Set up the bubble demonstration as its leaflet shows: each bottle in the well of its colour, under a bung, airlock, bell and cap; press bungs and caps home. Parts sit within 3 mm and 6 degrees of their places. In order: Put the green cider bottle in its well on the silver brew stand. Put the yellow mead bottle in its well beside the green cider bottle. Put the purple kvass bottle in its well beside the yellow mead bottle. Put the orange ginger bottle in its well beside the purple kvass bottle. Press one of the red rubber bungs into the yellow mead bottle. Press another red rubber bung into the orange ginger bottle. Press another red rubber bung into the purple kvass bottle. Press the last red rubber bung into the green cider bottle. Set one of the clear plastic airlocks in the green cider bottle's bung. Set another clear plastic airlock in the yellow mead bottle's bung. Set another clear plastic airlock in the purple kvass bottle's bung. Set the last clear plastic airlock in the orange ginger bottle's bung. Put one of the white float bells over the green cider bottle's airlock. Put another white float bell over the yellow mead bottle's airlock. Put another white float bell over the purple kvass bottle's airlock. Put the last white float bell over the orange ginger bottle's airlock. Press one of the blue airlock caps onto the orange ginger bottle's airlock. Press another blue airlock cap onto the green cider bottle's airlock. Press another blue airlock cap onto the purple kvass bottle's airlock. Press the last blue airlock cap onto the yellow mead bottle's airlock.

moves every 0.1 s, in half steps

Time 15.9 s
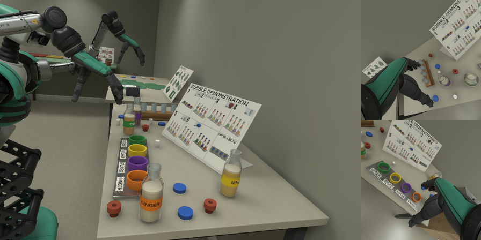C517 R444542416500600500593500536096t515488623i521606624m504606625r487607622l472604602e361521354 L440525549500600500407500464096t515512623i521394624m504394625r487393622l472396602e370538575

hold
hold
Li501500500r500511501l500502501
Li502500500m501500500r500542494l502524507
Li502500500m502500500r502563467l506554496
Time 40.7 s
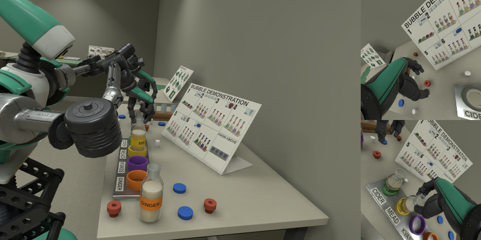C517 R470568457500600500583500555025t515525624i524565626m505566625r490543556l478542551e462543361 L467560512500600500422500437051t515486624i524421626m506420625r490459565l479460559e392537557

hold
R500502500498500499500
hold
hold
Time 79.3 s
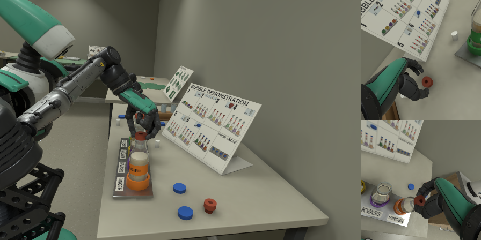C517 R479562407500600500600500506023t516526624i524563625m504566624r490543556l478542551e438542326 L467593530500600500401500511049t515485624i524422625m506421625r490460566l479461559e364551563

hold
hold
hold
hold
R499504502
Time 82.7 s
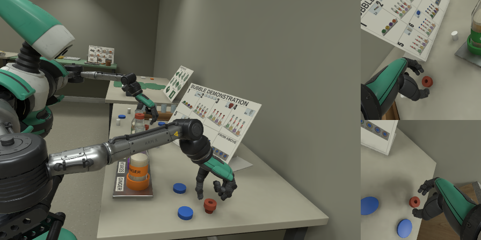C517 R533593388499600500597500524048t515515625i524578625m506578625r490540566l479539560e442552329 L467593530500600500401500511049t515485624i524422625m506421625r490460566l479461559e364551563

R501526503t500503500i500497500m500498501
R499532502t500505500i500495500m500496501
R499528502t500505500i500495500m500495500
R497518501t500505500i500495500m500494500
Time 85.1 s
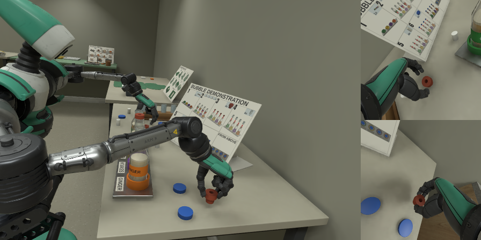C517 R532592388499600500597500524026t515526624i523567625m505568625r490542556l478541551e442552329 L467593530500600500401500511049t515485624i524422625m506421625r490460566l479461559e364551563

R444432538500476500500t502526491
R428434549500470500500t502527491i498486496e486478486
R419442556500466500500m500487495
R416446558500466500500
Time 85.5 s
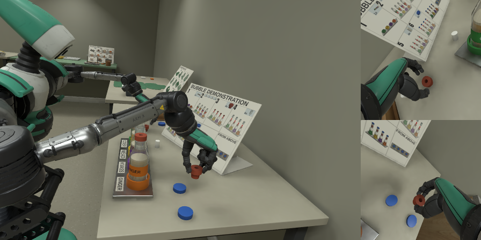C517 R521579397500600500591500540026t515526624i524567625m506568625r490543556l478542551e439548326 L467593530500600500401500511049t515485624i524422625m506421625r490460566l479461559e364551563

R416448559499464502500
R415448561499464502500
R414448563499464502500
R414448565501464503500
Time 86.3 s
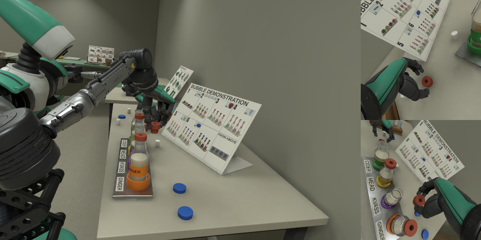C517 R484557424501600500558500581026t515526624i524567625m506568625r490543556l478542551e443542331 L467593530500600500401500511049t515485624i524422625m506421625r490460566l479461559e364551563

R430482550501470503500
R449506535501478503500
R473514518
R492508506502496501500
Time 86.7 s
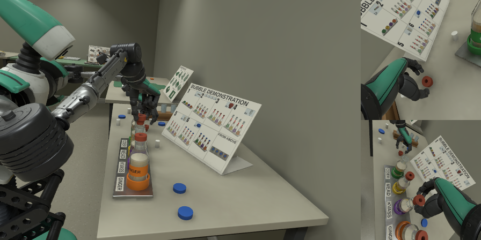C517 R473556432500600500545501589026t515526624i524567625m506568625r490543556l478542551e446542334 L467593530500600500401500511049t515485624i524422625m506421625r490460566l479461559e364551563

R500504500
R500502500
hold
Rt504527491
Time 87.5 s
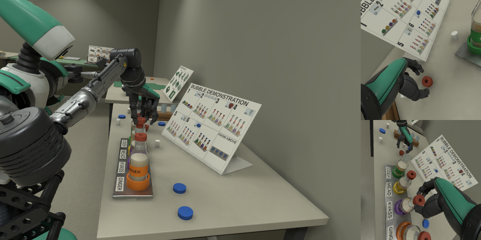C517 R473560432500600500545500590025t516527624i524567625m506568625r490543556l478542551e446543333 L467593530500600500401500511049t515485624i524422625m506421625r490460566l479461559e364551563

R504524501500506500500
R502516501500538500500
R500504500500574500500e504478508
R500498500500594500500
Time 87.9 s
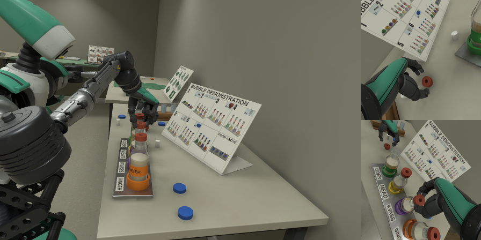C517 R474563432499600500566500575025t516527624i524567625m506568625r490543556l478542551e446542333 L467593530500600500401500511049t515485624i524422625m506421625r490460566l479461559e364551563

R499498502500598500500
R500500500500600500500
R500502500500594500500e537464564
R500516500498562499500
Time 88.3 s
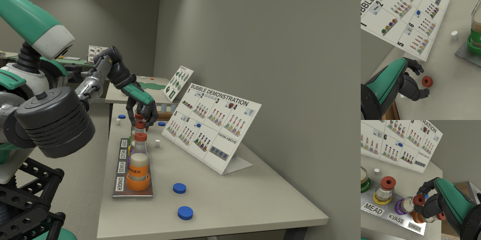C517 R475562432500600502599500511025t515527624i524567625m506567625r490543556l478542551e452535343 L467593530500600500401500511049t515485624i524422625m506421625r490460566l479461559e364551563

R499530502
R498538499
R501540498
R501538498t505537484i498482494m499483493
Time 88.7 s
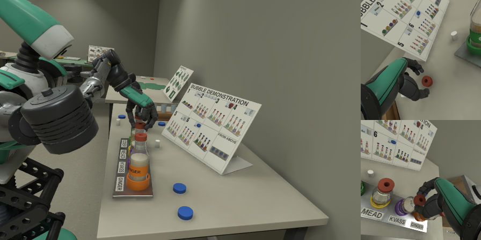C517 R475564432502600502600498506025t514527624i524566625m506566624r490543556l478542551e454535346 L467593530500600500401500511049t515485624i524422625m506421625r490460566l479461559e364551563

hold
hold
R499528497
R498514499
R500498500
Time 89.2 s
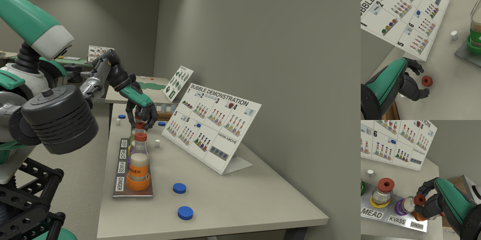C517 R474564432502600502600498506024t514527624i525566625m506566624r490543556l478542551e454535346 L467593530500600500401500511049t515485624i524422625m506421625r490460566l479461559e364551563

R500492500
R500488500
R498486499
hold
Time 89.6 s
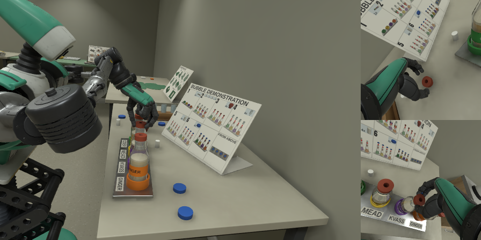C517 R475563432500600501600500506024t514527624i525566625m506566624r490543556l478542551e454534346 L467593530500600500401500511049t515485624i524422625m506421625r490460566l479461559e364551563

hold
hold
R498502499t505535485i496483494 L501514498
R498506499t504526491i497487497m500489496 L499526496t500497500i500502500m500502500
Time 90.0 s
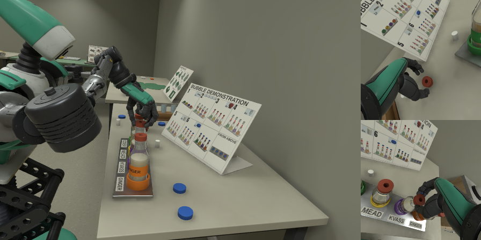C517 R475563432500600501600500506024t514527624i525567625m506566624r490543556l478542551e454534346 L467594530500600500401500511049t515485624i524422625m506421625r490460566l479461559e364551563

R498506499t501509498i499496499m500496499 L499530496t500495500i500505500m500505500
Rt500499500i501500500m500501500 L499526497t500495500
R498500499i501501500m500501500 L500518500t500496500i500504500m500504500
Rt500499500i500502500m500502500 L500510500t500496500i500504500m500504500
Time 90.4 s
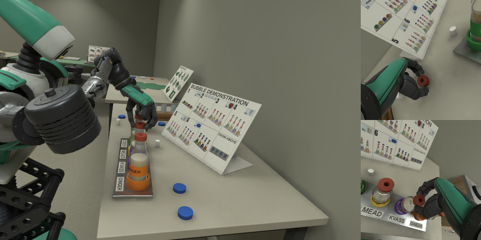C517 R474564432500600501600500506028t514524624i525568625m506568625r490543556l478542551e454535346 L467599530500600500401500511040t515481624i524426625m506426625r490460566l479461559e364552563

R500500500t500499500i500502500m500502500 Lt499496500i500504500m500504500
R500496500t500494500i500505500m500506500r500499501l500499501 Lt499496500i500504500m500504500
R502476494t501489499i499510500m500510500r500499502l501498503e495488496 Lt500496500i500503500m500504500
R505454485t501492500i499507500m500507500r500498506l501498505e489478490 Lt500496500i500504500m500504500
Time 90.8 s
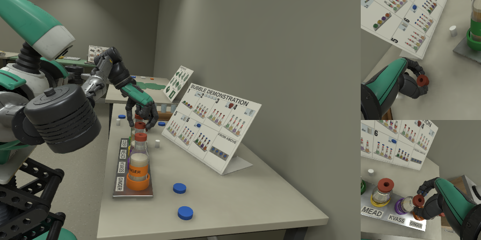C517 R475562432500600501600500506041t514518624i525574625m506575625r490542557l478540552e454534346 L467600530500600500401500511030t515476624i524432625m506431625r490460566l479461559e364552563

R511446457r500499504l500499503 Lt500501500m500499500
R514452431500502500500t501500500r500497504l500500502 Li500501501
R517460410500502500500r500498503l500500502 Lt501488497i499503499m500505498r500500499l500500499
R515472408t500501500r500499503 L498498499t502478494i498508497m500511496r500500497l500500497
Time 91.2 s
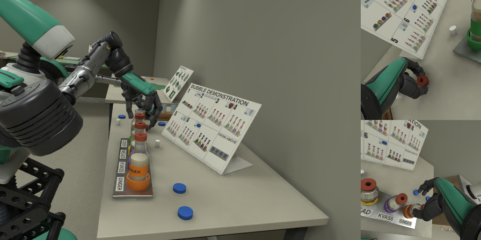C517 R477552419500600501600500506048t515515624i524578625m506578625r490539563l478539556e447533337 L467600530500600500401500511029t515476624i524433626m506431625r490460566l479461559e364552563

R514494422l500500502 L498490499t501482496i499507498m500509498l501500497
R511512445r500500502 L498478499t501483496i499508498m500510497r500500497
R506514470r500501502l501500502 L500468500t501482495i499509498r500500497l501499498
R502506488498502499500 L500464500l500500498
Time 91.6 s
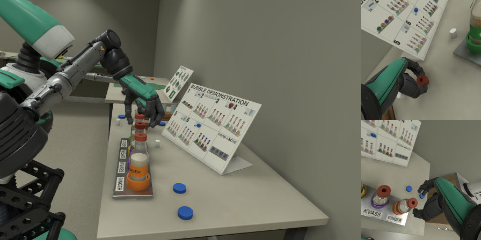C517 R479553407500600501600500506047t515515624i524578625m506578625r490540565l478539558e439537327 L467596530500600500401500511026t515474624i524434625m506432625r490460562l479461556e364551563

L500472500r500500497l500500498
Ll500500498
Lr500499497l500499498
hold
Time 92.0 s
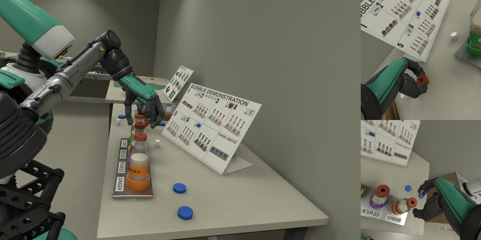C517 R479553407500600500600500505047t515515624i524578625m506578625r490540566l479539559e439537327 L467593530500600500401500511026t515474624i524434625m506432625r490459559l479460553e364551563

L501494498
L500472487i499508498m499511496r500499498l500499499
L499446472
L498428451e527484501
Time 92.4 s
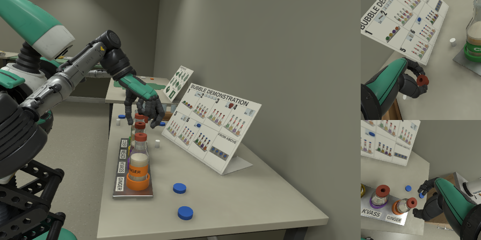C517 R479553407500600500600500505047t515515624i524578625m506578625r490540566l479539559e439537327 L467586526500600500401500511026t515474624i524434625m506432625r490458557l478459552e366550563

L495426435r500499499l500499499
L497424425
L496428422t502479493i498509497m500512495r499499499
L494430420t503476492i498510497m500513495
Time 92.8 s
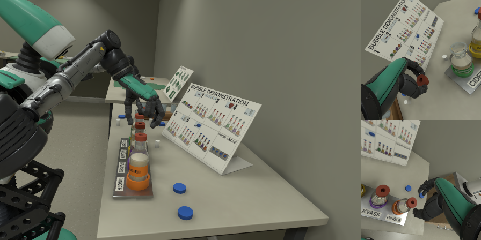C517 R479553407500600500600500505047t515515624i524578625m506578625r490540566l479539559e439537327 L466570511500600500401500511025t515473624i524434625m506432625r490457556l478458551e375547562

L492434421t503474491i498512496m500514494
L494436420
L497438418
L499444413e576462470
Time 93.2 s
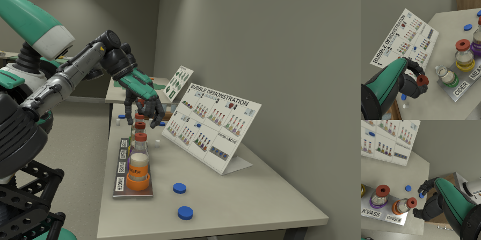C517 R479553407500600500600500505047t515515624i524578625m506578625r490540566l479539559e439537327 L465559496500600500401500511025t515473624i524434625m506432625r489457556l478458551e388542559

L499456411e570464469
L499486430e552476474
L499516455
L500522481
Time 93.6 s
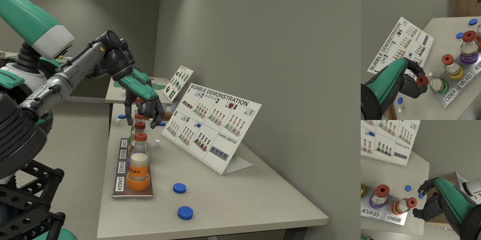C517 R479553407500600500600500505047t515515624i524578625m506578625r490540566l479539559e439537327 L464556481500600501401500511025t515473624i524434625m506432625r489457556l478458551e399537554

L502512494
hold
hold
hold
L501508498t503466486i498515495m500518492
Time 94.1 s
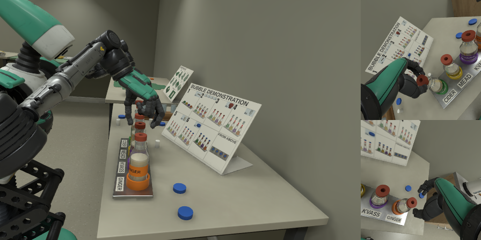C517 R479553407500600500600500505047t515515624i524578625m506578625r490540566l479539559e439537327 L465557481500600500401500511025t515473624i524434625m506432625r489457556l478458551e400538553

L503516497t503464485i498516495m500519492
L503520497
L501518498
L500518500
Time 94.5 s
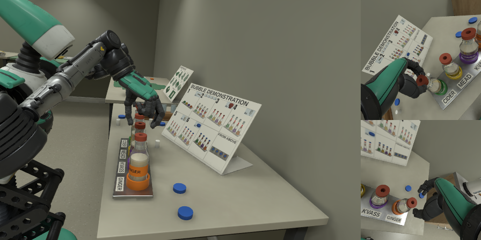C517 R479553407500600500600500505047t515515624i524578625m506578625r490540566l479539559e439537327 L465560481500600500401500511023t513473624i524436625m507432625r489457556l478458551e400539554

L499520502500508500500
L499518502500540500500t506464484m498520491
L499512502500574500500
L499508502499594502500
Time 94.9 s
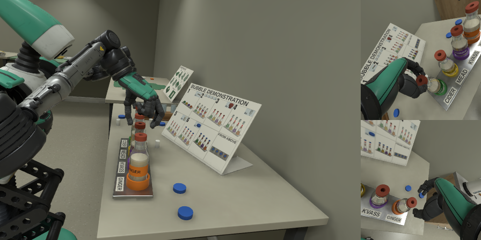C517 R479553407500600500600500505047t515515624i524578625m506578625r490540566l479539559e439537327 L465562481500600501407500536023t516472624i524436625m505433624r489457556l478458551e397542556

L499506502499600502500e494524504
L500506500500600500500
L498508499500594500500
L498522499500562500500
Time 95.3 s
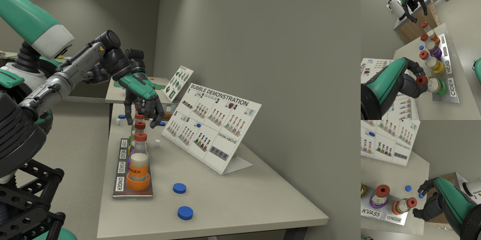C517 R479553407500600500600500505047t515515624i524578625m506578625r490540566l479539559e439537327 L465562480501600501450500586023t517472624i524436625m505433624r489457556l478458551e399547555

L500536500499526502500t501465485
L500542500499506502500t502464484i497515494m501517494
L500542500
L500538500
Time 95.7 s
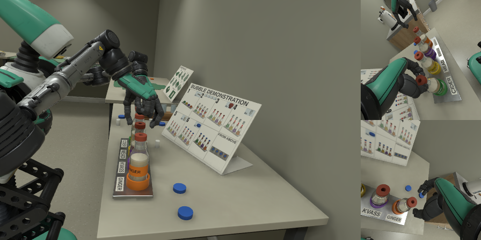C517 R479553407500600500600500505047t515515624i524578625m506578625r490540566l479539559e439537327 L465565480502600500459501591022t518472624i523437624m506434623r489457556l478458551e399549555

hold
hold
L502528501
L502512501
L502496501
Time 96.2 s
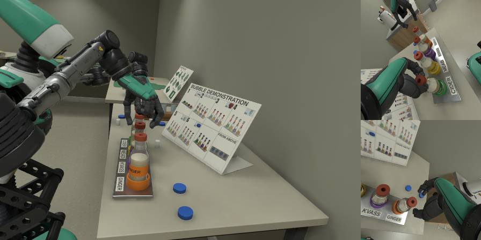C517 R479553407500600500600500505047t515515624i524578625m506578625r490540566l479539559e439537327 L465565480501600500460501591022t518472624i523437624m506434624r489457556l478458551e400549555

L501490498e505488498
L501486498
L498486499
hold
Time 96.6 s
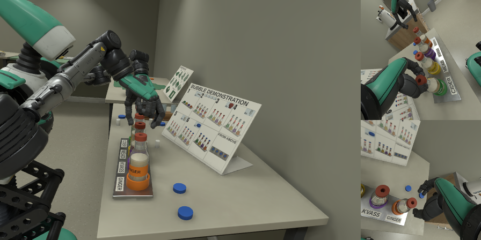C517 R479553407500600500600500505047t515515624i524578625m506578625r490540566l479539559e439537327 L465563480500600500460500592023t518472624i523436624m506433625r489457556l478458551e400548554

L498494499
hold
Lm499519492
hold
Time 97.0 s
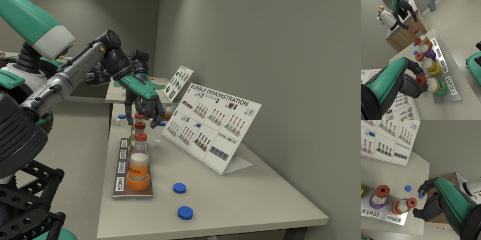C517 R479553407500600500600500505047t515515624i524578625m506578625r490540566l479539559e439537327 L465563480500600500460500592023t518472624i523436624m506433625r489457556l478458551e400547554

L498498499
L497504501
L497508503t501473490i499511496m500514494
L497506503t500490498i500504499m500505499
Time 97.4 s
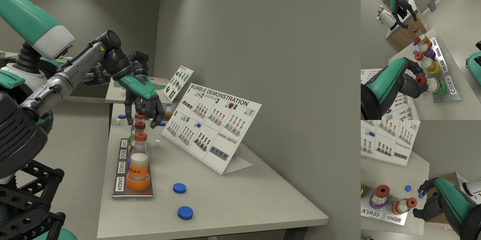C517 R479553407500600500600500505047t515515624i524578625m506578625r490540566l479539559e439537327 L465564481500600500460500592023t518472624i524436624m505433625r489457556l478458551e400548555

L497502501t500501500i500499500m500499500
L498500499i499498500
Lt500501499i499498500m500498500
Lt500501500i500498500m500498500
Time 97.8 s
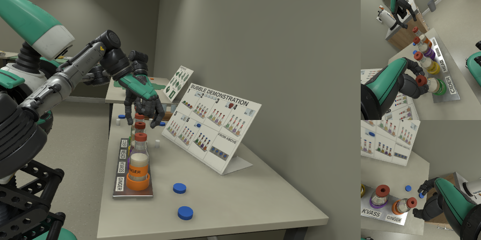C517 R479553407500600500600500505047t515515624i524578625m506578625r490540566l479539559e439537327 L465564480501600500460500592028t518475624i523434624m505431625r489457556l478458551e399548555

L500496500t499506500i500494500m500494500r500501501l500501501
L501472504t498512500i501488501m500490500r501503503
L501448515500498500500t497505500i500495501m501497500r500502506l501502505
L501450547500494500500t498504500i500495500m501497500l501501503
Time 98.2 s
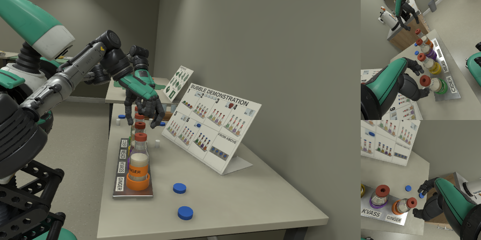C517 R479553407500600500600500505047t515515624i524578625m506578625r490540566l479539559e439537327 L465558483501600500459500591044t516483624i523425625m506424625r490460560l478460554e400547554

L501470581500488500500i500498500r500500503l501501505
L503492607500484500500r500500502l501501504e445496523
L503506613499484502500r500500502l501501504
L503514611500484500500r500500502l500500502
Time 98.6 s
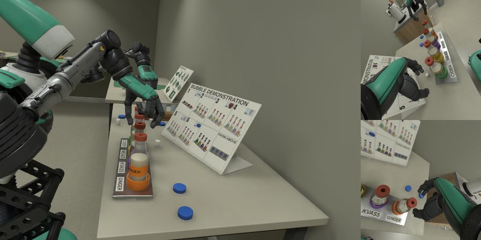C517 R479553407500600500600500505047t515515624i524578625m506578625r490540566l479539559e439537327 L466556501500600500451500587047t515485624i523423625m506422625r490460563l479461558e391546559

L505522608502486501500r500500502
L505522606502486501500r500500502
L505520606502484501500
L505518608500484500500
